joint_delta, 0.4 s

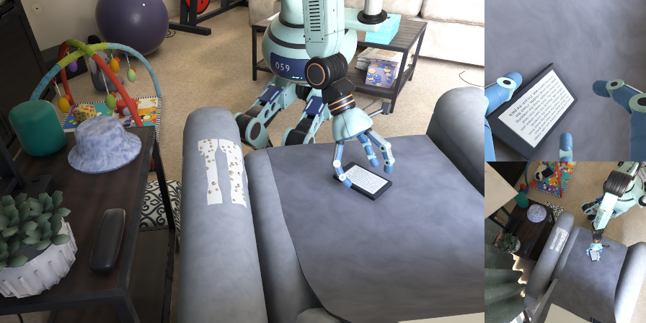R joints -31 44 113 136 27 -116, 403 391 503, 20 61 -77, 95 8 32, 98, tips 0 -65 147, 39 23 146, -51 31 147. Torso joints 7. Camera 1088 493 1025, -66 -44 -61, -54 84 -3

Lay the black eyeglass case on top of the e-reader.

R542420518406488600518t500499500i517510500m494503500
